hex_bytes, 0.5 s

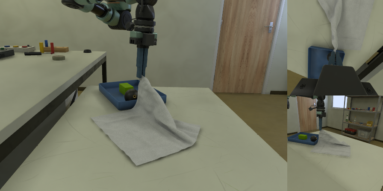R -5 163 718, -5 100 -3, -85 -6 -53, 2. Camera 1019, 1 32 95, 100 -2 0

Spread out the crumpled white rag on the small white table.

7BDBBA852C098077F9FFF
